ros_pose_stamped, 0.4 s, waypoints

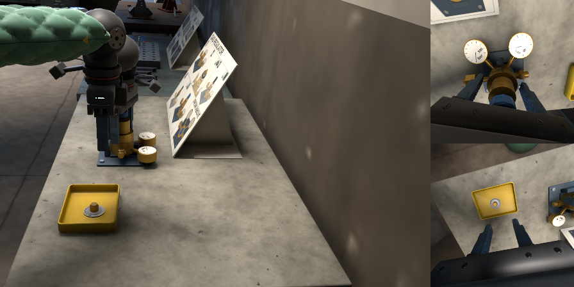R 502 -589 162, 0 0 -100, 33 94 0, 44. L 604 -369 70, 0 0 -100, -64 -77 0, 78. Camera 305 -1374 534, 46 79 -42, 88 -47 8
right_pose: {position: {x: 0.5024, y: -0.5894, z: 0.1622}, orientation: {x: -0.170, y: -0.985, z: 0.000, w: 0.001}}
right_gripper: {position: 0.0436}
left_pose: {position: {x: 0.6043, y: -0.3695, z: 0.0701}, orientation: {x: 0.939, y: -0.343, z: 0.001, w: 0.000}}
left_gripper: {position: 0.0779}

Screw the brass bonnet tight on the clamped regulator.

right_pose: {position: {x: 0.5022, y: -0.5893, z: 0.1624}, orientation: {x: -0.170, y: -0.985, z: 0.000, w: 0.001}}
left_pose: {position: {x: 0.6039, y: -0.3658, z: 0.1537}, orientation: {x: 0.939, y: -0.344, z: 0.000, w: 0.000}}
